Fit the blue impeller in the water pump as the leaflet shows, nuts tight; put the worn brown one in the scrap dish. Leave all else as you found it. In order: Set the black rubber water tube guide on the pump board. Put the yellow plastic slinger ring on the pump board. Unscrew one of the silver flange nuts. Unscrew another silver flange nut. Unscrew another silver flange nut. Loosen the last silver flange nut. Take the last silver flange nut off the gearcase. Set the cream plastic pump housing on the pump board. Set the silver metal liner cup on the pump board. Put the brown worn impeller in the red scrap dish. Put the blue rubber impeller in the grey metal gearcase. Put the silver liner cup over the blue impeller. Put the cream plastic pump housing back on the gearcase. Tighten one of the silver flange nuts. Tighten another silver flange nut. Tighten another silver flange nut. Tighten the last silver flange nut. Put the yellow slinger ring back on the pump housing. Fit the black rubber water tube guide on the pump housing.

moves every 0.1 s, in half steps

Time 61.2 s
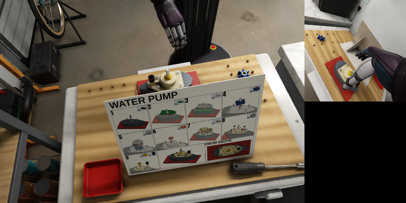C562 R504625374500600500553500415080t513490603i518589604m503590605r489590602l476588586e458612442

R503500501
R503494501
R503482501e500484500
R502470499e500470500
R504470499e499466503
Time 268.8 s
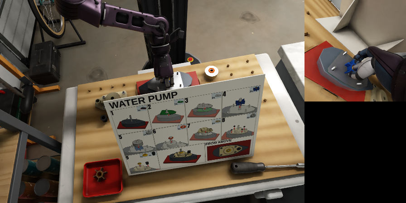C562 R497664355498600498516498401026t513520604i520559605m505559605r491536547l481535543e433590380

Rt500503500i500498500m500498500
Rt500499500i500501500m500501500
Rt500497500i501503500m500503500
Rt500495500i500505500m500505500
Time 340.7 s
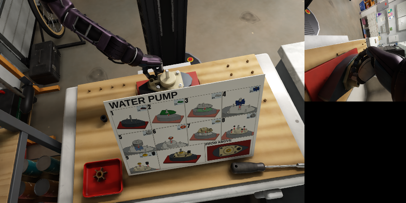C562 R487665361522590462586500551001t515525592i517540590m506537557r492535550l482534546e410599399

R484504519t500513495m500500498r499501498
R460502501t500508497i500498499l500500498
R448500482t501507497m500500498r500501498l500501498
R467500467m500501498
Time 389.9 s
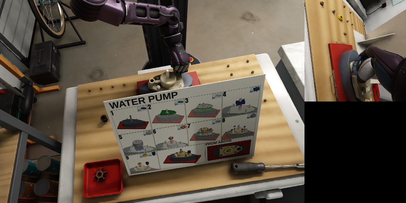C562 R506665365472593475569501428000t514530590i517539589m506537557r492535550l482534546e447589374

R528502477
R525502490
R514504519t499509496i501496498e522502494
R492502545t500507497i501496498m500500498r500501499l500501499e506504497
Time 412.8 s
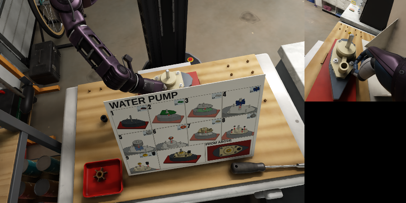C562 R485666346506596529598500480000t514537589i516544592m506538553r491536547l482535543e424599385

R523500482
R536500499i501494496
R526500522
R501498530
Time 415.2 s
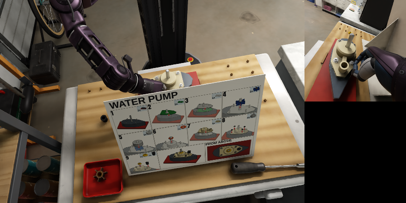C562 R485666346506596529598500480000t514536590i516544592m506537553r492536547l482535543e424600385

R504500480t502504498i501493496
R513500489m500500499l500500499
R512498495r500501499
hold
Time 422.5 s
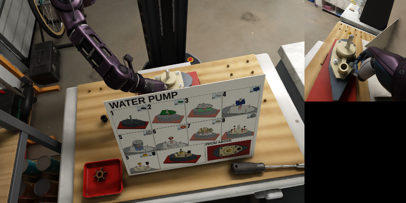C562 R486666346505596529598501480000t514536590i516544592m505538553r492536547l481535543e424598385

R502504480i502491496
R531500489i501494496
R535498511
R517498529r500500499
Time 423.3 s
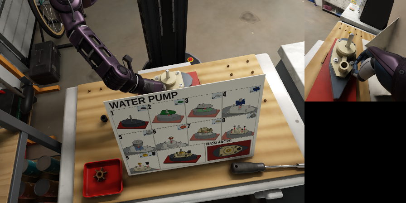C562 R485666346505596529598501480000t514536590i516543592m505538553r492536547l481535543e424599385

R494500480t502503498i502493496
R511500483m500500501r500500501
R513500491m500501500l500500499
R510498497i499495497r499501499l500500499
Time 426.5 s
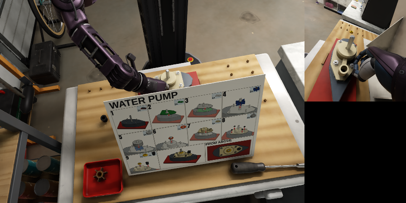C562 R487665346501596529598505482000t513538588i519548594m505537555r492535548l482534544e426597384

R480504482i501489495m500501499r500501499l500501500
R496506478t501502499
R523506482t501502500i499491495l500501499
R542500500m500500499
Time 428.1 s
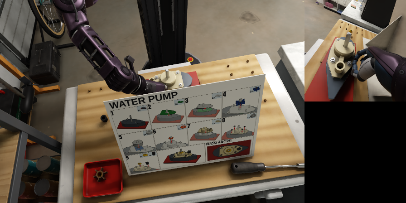C562 R489666345501596530598505482000t514535590i518543592m505537553r492536547l481535543e428598383

R538500517i497497498m500500502r500499502l501499502
R502498528m500499503
R484498523i501497498r500500502
R480500522r500500501e483496510
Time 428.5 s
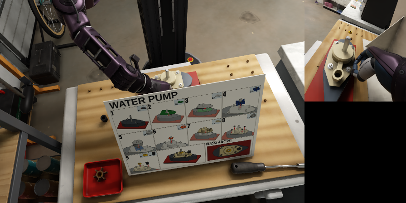C562 R490666346501596529598505481000t515536589i515548594m505537556r492535550l482534545e428598382

R477500518t501502500i502492496m500500501l500500501e485498509
R473502516t500503498i502489494m500501499r500500499l500500499e487502509
R473502514t500503499i502487494m500501498e487504509
R476502506t500502499r500500498e494504503
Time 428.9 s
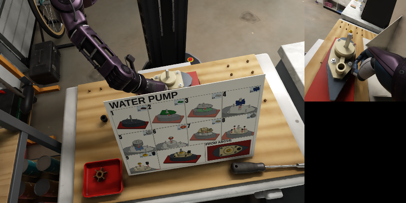C562 R486666346501596529598505481000t515538588i515548594m505537555r492535549l482534545e426597384

R485500491m500500498r500501498l500501498e509504493
R505500484t500499501i502492496m500500499l500501499
R533500483m500500501r500500501l500500501
R542502498m500500502
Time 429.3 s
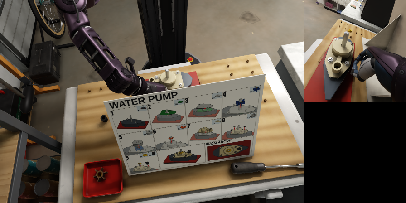C562 R488666343501595530598505482000t515536590i516544593m505537554r492536548l482535544e429598382

R530500521r500499502
R507498532t500501499i500496497m500500502r500499502l501499501
R488496527
R482498522
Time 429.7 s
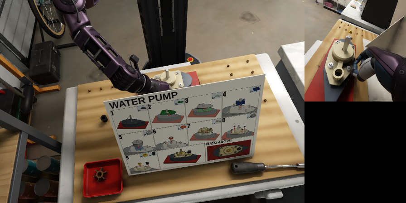C562 R490666346501596529598505481000t515536589i515547594m505537557r492534551l482534545e428597382

R478500520
R476500520t500503499i502490494
R474502520i502488494m500500498r499501498l500501499
R477502512
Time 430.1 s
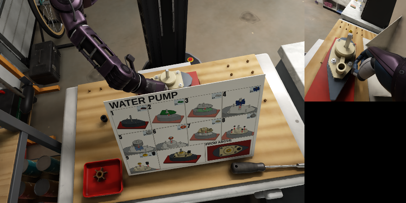C562 R486666346501596529598505481000t515539588i515550595m505537556r492535550l482534545e425597384

R480502498m500500498l500501498
R503500490m500500498r500501498
R541500488t500499500i501494496m500500499e538498473
R556500499m500500501r500500501l500500501
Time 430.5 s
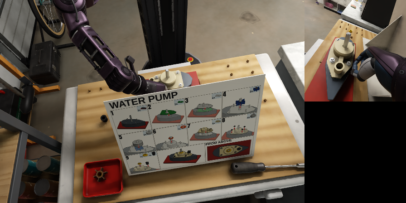C562 R489666344501595530598505482000t515536589i516544593m505537554r491536548l482535543e428598382

R536500519t500501500m500500502
R503498530m500500502r500499502l500499502
R484498523m500500502
R480498520i501494497
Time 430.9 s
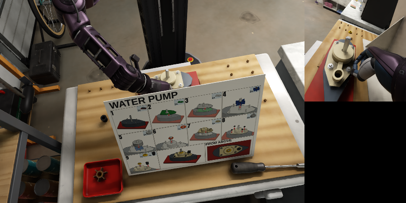C562 R490666346501596529598505481000t515537589i515548594m506537556r491535550l482534545e428597382

R477500518t501503499i502490495
R473502516m500500498r500501499l501501499
R473502514r500501498l501501498
R478502506t500501499
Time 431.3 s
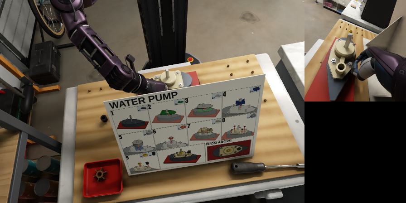C562 R486666346501596529598505481000t515539589i515549594m506537555r492536549l482535544e426597384

R485500491i503488493m500500498r500501498l500501498
R494500482t500499500i502491495m500501498
R505500484i500493496m500501500r500500501l500500501
R509500489m500500502r500499502l500499502
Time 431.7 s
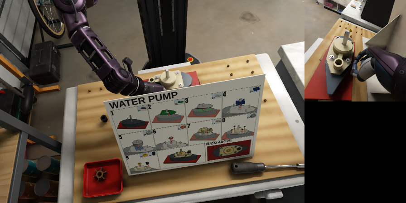C562 R485666343501595530598505482000t515536590i516544592m506538554r492536548l482535544e428598383

Rm500499503
R504498502t500502500i501496498r500499502l500499502
Rm500500502
Rm500500501
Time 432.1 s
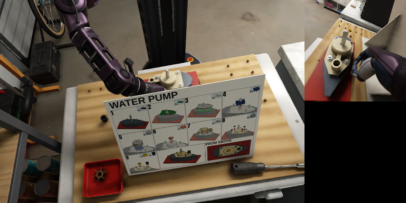C562 R486666343501596530598505482000t515535590i516544593m506537557r492535551l482534546e428599382

hold
Rt500501499i500497497
hold
R509498509497502494500
R517498517497504490500i501497498
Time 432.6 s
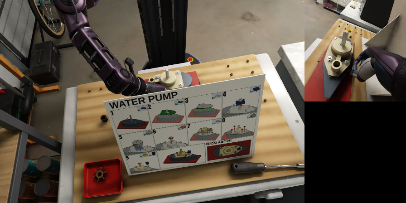C562 R487666343503596529598503481000t515535589i516544592m506537557r492535551l482534546e428599382

R518500525
R510500525500502496500e487492507
R506500518e492490505
R503498510e496494502
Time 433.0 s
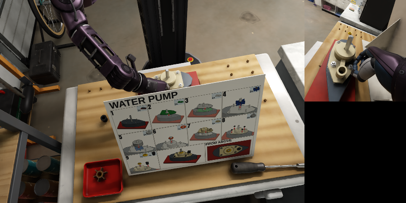C562 R489666347506596528598500480000t514535589i516544592m506537557r492535551l482534546e426598384

Re498500502
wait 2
R501500508
hold
R501500510t501502500i500496498m500500501
Rt502503499i501495497m500500499r500500499l501500499
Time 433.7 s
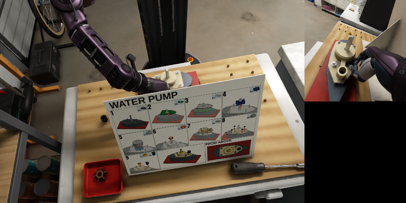C562 R489666347506596528598500480000t513535589i516544592m506537557r492535551l482534546e425598384

R501500508m500500498r500501498l500501498
hold
Rm500500498r500501498
Rt502503499m500500498r500501498l500501499
R495500508m500501498
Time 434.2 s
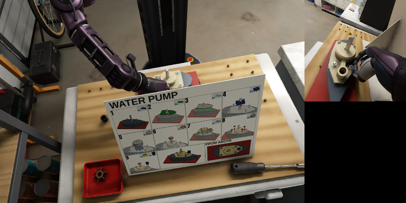C562 R489666347506596528598500480000t513536589i517544592m506537554r492536548l481535544e425598384

R491500509
R491500509l500500499
Ri500493496
hold
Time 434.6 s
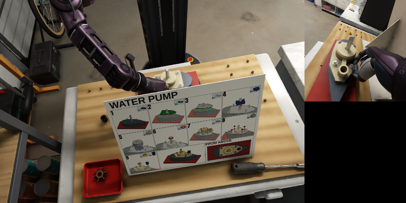C562 R488666347506596528598500480000t512536589i517544592m506538553r492536547l481535543e425598385

hold
R491500509t503503499i501492495
R487502509
R487502509i501491495
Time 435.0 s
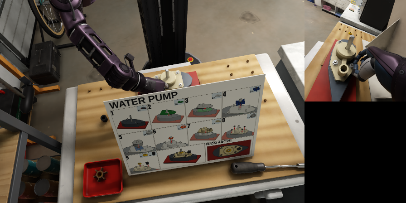C562 R488666347506596528598500480000t513538588i518546593m506538553r492536547l481535543e424598385

Ri500489494
hold
hold
hold
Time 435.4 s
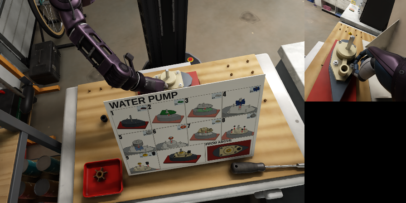C562 R487666347506596528598500480000t513538588i516547594m506538553r492536547l481535543e424598385

R485504509
R481504510
R479504510
hold
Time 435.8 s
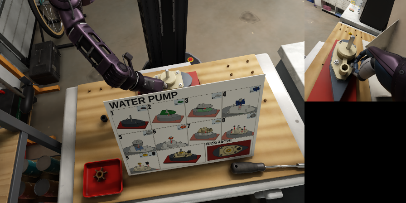C562 R486665348506596528598499479000t515539588i516550595m506538553r492536547l481535543e423598386

hold
hold
R485508493
R484508481
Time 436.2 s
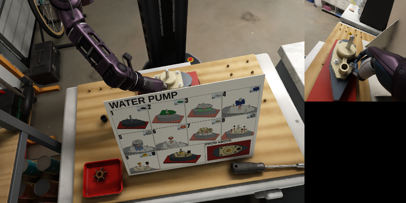C562 R486665347506596528598500480000t515539588i516549595m506538553r492536547l481535543e423598386

R490508477
R505502484i501491495
R515498491t500501500i500494496
Rt500501501i500495497m500499501r500499501l501499501
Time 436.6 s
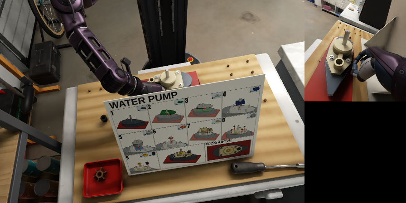C562 R485666343506596529598500480000t515536589i516544594m506538553r492536547l481535543e426599384

Ri500495496m500499502r500499502l501499502
Rm500499503r500499503l501499503
Rm500500503
hold
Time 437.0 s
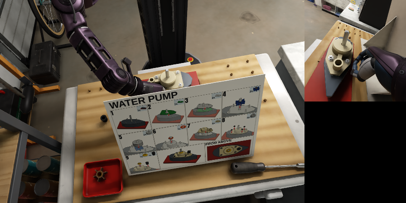C562 R486666343506596528598500480000t515536590i516544593m506537556r492535550l482534545e426599384

hold
R515500507
R523500514
R522498522
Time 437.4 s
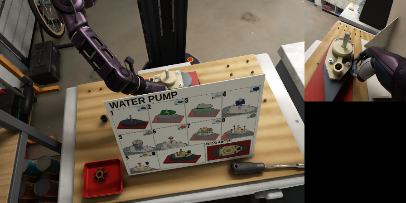C562 R488666345506596528598500480000t515536590i516544593m506537557r492535550l482534546e427599383

R512498525500502500500
R502498522
R500498522i500496497
R496498522
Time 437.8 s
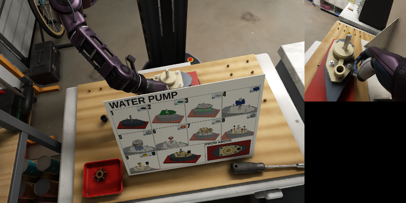C562 R488666346506596528598500478000t515536589i515545593m506537557r492535550l482534546e425598384

R492500521
R488500521
R486500521
R482502522t500503498i502489494
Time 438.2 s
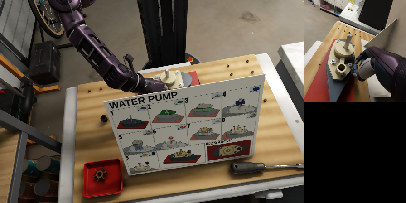C562 R487666346507596528598500478000t515537589i515550595m506537557r492535550l482534546e423598385

R480504522m500500498r500500499l500500499
R484504519r500500498l500500498
R489504515m500500498
R494502504m500500498r500501498l500501498
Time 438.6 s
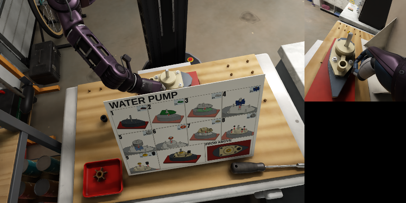C562 R485666346507596528598500478000t515539588i515549595m506537555r492535549l482534544e422598386

R499502494
R515502493t500499501i502490495m500501498r499501499e523498482
R532500497t500500501i501494496m500500501r499500501l500500501
R531500509m500500502r500499502l500499502
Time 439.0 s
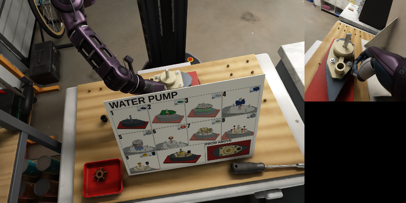C562 R488666345506596529598500479000t515536589i515545593m506537553r491536548l482535543e426598384

R518500521m500499503
R502498520r500499502l501499502
R498498520m500500502
R496498520
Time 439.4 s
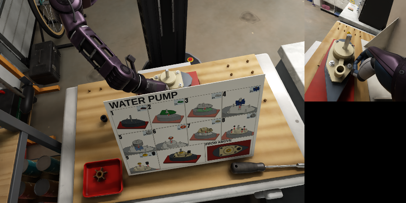C562 R488666346506596528598500478000t515537589i515546593m506537556r491535550l482534546e425598384

R492498521
R488500521
R484500521
R482502522t500502499i502489495
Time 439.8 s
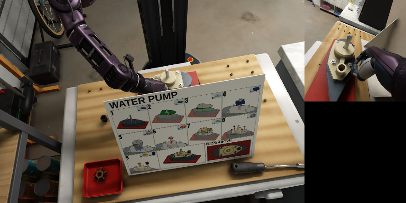C562 R487666346507596528598499478000t515537589i514551595m506537557r491535550l482534546e424598385

R480502522i503487494m500500498r500501498l500501499
R482504520t501502499i503486493l500500498
R487504517m500500498l500500498
R493502511m500500498r500501498l500501498
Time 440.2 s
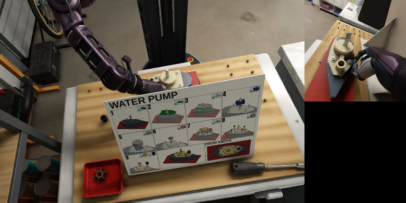C562 R485666345507596528597500478000t515539588i518548594m506537555r491536549l482534544e422598386

R498500500l500501499
R514500499t500499500i499491495m500501498l500501499
R532500495i498495497m500500501r500499501l500500501
R533502507m500500502r500499502l501499502
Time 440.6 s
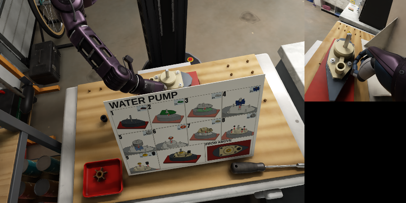C562 R488666345506596529598500479000t514536589i516544593m506537554r492536548l482535543e426599384

R518500519m500499503
R502498520t501501500r500499502l501499502
R495500514t500501500i501497498m500500502
R493502511t501502499i501496497l500500501
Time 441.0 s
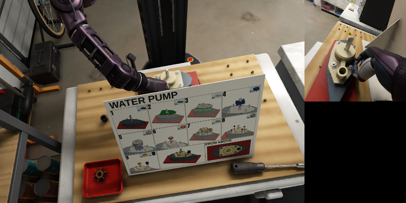C562 R489666347506596528598500479000t513536589i516544592m506537556r492535550l482534546e425599384

R489502509t502503499i502494496m500500499r500500499l500500499e492494503
R485500509m500500498r500501498
R483500510l500500498
R481502512t501501500i499493496l500501499
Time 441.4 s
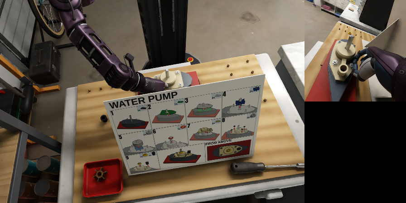C562 R487666347506596528598500479000t514538588i519546593m506537555r492535549l482534544e424598385

R479502512t501501499i498490495
R479504510t501501499m500501499r500500499
R482506506t501502500i499487494m500501498l500500499
R486506495r500501499l500500499
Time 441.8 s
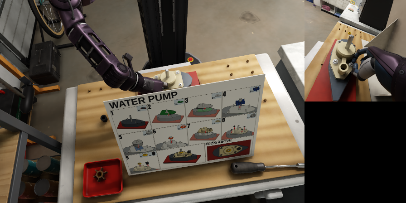C562 R486665347507596528598500479000t515539588i522550595m506538554r492535548l482535543e423598386

R489506485
R505508484r500501499
R524506496i498490493
R531498513t501503498
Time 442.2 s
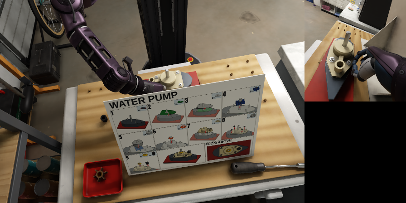C562 R487667345506596529598500479000t514536590i519542592m506538553r492536547l482535543e426599384

R520496524t501502499i498497497
R506496522t501501499m500499502r500499502l501500501
R497500510i497498498m500499503l501499502
R493500509i500497498r500499503
